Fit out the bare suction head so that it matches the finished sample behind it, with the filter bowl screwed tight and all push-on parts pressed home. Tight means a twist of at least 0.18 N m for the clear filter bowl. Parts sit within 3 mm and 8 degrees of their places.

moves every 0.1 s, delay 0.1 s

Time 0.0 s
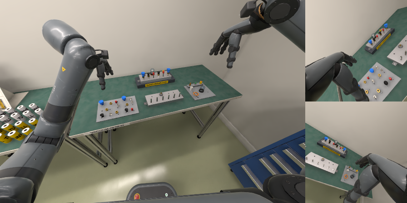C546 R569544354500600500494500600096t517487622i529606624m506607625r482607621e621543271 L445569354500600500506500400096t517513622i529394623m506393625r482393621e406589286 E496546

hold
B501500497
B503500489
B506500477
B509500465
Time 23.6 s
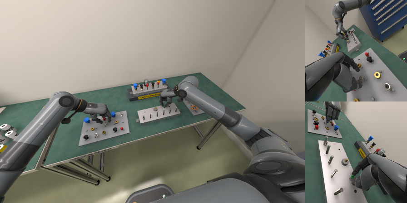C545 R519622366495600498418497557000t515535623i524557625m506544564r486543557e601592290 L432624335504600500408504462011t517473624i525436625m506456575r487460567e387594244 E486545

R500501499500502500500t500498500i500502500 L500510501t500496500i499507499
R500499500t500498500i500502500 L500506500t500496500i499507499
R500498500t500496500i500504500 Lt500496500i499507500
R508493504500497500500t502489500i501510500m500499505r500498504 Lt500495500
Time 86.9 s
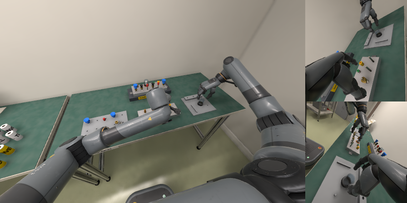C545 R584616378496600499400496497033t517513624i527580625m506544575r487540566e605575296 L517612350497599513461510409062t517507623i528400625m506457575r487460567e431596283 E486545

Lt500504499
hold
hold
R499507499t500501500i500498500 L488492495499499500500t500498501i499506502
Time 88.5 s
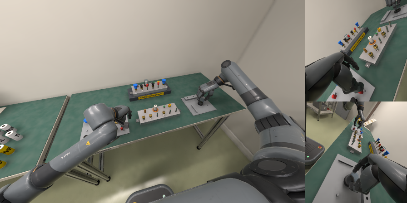C545 R584619378496600499400496496018t517522624i525567625m506544575r487540566e605577296 L460618329501600504484505401022t517481624i526429625m506457575r487460567e393602243 E486545

R472486493500489500500t501511498i499490497 L482520493499498500500t500499500i500501500m500500501r500500501
R463489492500485500500t502512498i499489497m500500497r500500497 L493513498t500495500r500500501
R459491492500483500500m500500497r500500497 Li500498500m500500501r500500501
R458491492500481500500m500500497 Lt500498500i500502500r500500499
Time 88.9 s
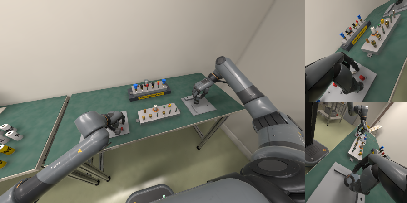C545 R569614374497600499403496477016t516523624i525566625m506544571r487540563e603577298 L455623327501600504486504401019t517479624i526430625m506457575r487460567e391602237 E486545

R459492491500481500500m500500497r500500497e487499514 L500500500t500498500i500500499r500500499
R460492491500481500500e489493514 Li500499500
R461493491500482500500m500500497r500500497e489491515
R460492491499482500500e487489516
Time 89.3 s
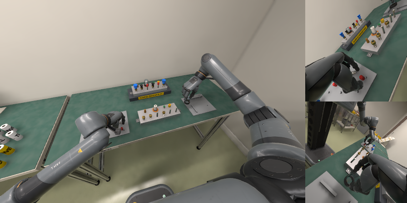C545 R552611371498600498413497450016t516523624i525566625m506544568r487540560e597575304 L455623327501600504486504401018t517477624i526430625m506457575r487460566e391602237 E486545

R460491491499481501500e486486517
R460491491500481501500m500500497r500501498e485483518
R459492491500482500500e482484518
R460492492500482500500e478487518
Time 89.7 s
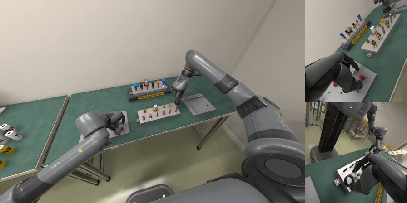C545 R535607367498600497430497428016t516523624i525566625m506544564r487541557e591569312 L455623327501600504486504401018t517477624i526430625m506457575r487460566e391601237 E486545

R461491492500481500500m500501499r500502499e476486518
R461492491500482501500e475484518
R460492490500482501500e473482517
R460494490500482500500e470481516
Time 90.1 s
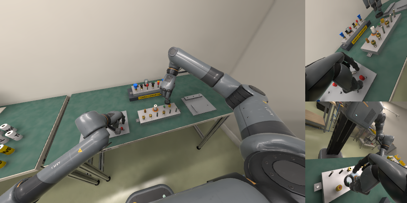C545 R518604363499600496453496412017t516523624i525566625m506545563r486543556e580562319 L455623327501600504486504401018t517477624i526430625m506457575r487460566e391601237 E486545

R462496491500483500500e469483514
R470503493500488500500e475493509
R480508495500493500500e484501504
R491507497e492502502
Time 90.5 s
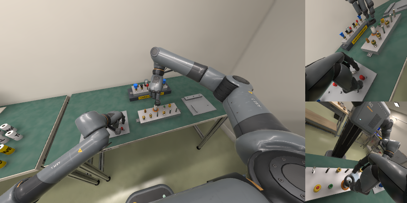C545 R505605360500600496470496405017t516523624i525566625m506545563r486543556e569558324 L455623327501600504486504401018t517477624i526430625m506457575r487460566e391601237 E486545

R498503499
Rt504512498
hold
hold
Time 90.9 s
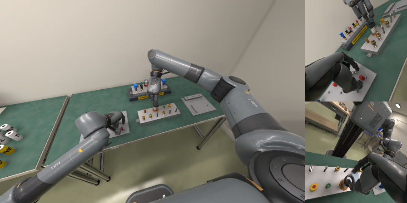C545 R504606359500600496471496405017t517523624i525566625m506545563r486543556e568559324 L455623327501600504486504401018t517477624i526430625m506457575r487460566e391602237 E486545

R499502500
R498504500
R498509500
R499513500
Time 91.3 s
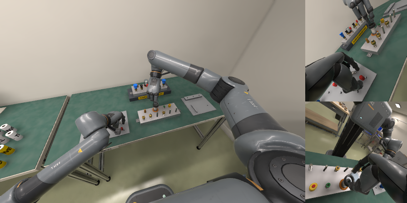C545 R503608359500600496470496405017t518523624i525566625m506545563r486543556e568560324 L455623327501600504486504401018t517477624i526430625m506457575r487460566e391602237 E486545

R500514500
R500512501
R500508501
hold
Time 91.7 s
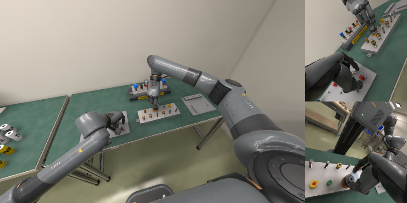C545 R503613360500600496470496405017t518523624i525566625m506545563r486543556e567562323 L455623327501600504486504401018t517477624i526430625m506457575r487460566e391602237 E486545

hold
Rt501511498
hold
R500502500
R501504500
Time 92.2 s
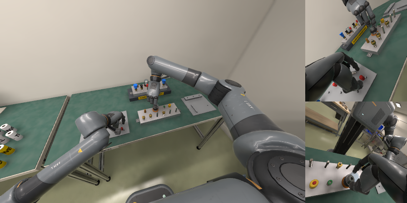C545 R503613360500600496470496405017t517523624i525566625m506545563r486543556e567562324 L455623327501600504486504401018t517477624i526430625m506457575r487460566e391602237 E486545

R501506500
R501506500
hold
R500501500
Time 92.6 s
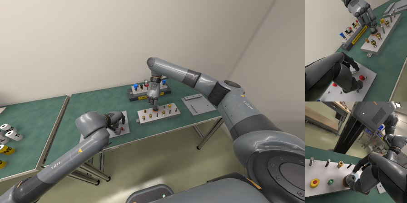C545 R504615360500600496471496405016t516523624i525567625m506545563r486543556e567563323 L455623327501600504486504401018t517477624i526430625m506457575r487460566e391602237 E486545

R500500500
hold
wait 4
R501500501500511500500t503513497i499486496
R501500502500525500500
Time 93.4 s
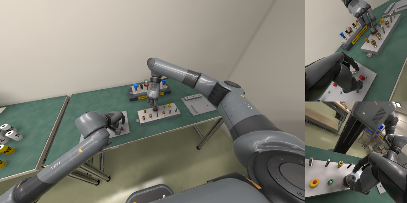C545 R504615360500600496469496405016t516523624i525567625m506545563r486543556e569563323 L455623327501600504486504401018t517477624i526430625m506457575r487460566e391602237 E486545

R501500502500539500500
R501500502500550501500e548497481
R502500503501555501500
R503500502500556500500
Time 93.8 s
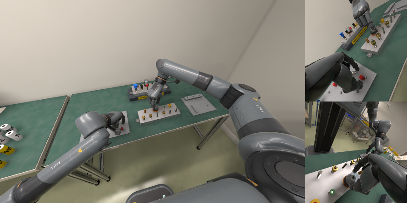C545 R504615360498600497420497440016t517524623i525567625m506545563r486543556e586563316 L455623327501600504486504401018t517477624i526430625m506457575r487460566e391602237 E486545

R503500502500554500500
R504500502501550501500
R504500501501546501500
R503500501501544501500
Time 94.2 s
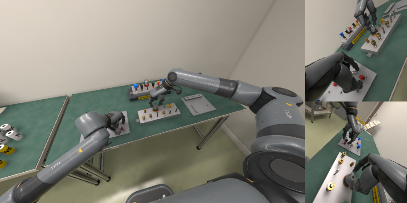C545 R505615361497600499401497513016t517524623i525568625m506545563r486543556e601557306 L455623327501600504486504401018t517477624i526430625m506457575r487460566e391602237 E486545

R503500500500542500500
R503500500500543500500
R502500500501544500500
R502500499501547500500
